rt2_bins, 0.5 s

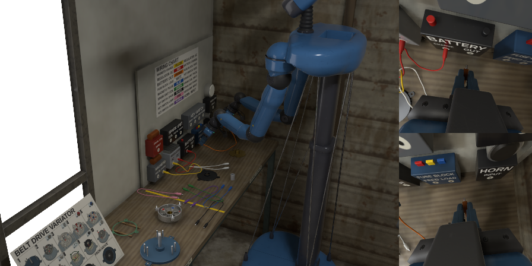R 556 -249 124, 49 6 -87, 11 -99 0, 10. L 583 -23 91, 50 0 -87, 1 -100 0, 10. Base. Camera -474 2189 1256, 40 -82 -41, -90 -44 1

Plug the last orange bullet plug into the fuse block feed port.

0 138 125 103 128 128 134 254 151 123 105 128 128 128 255 128 128 128
